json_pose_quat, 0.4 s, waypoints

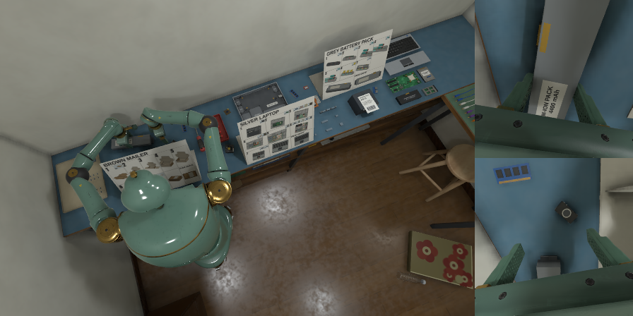R 555 -43 107, 0 0 -100, -100 0 0, 95. L 616 167 31, 0 -1 -100, -98 22 0, 59. Base. Camera -105 -274 1354, 29 -8 -95, -34 -94 -2
{"right": {"position": [0.555, -0.043, 0.107], "rotation": [0.002, 0.707, -0.707, 0.000], "gripper": 0.095}, "left": {"position": [0.616, 0.167, 0.031], "rotation": [0.003, 0.626, -0.780, 0.001], "gripper": 0.059}, "base": [0.000, 0.000, 0.000]}

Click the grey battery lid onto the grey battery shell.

{"right": {"position": [0.554, -0.043, 0.107]}, "left": {"position": [0.615, 0.167, 0.029], "rotation": [0.004, 0.626, -0.779, 0.003], "gripper": 0.076}}
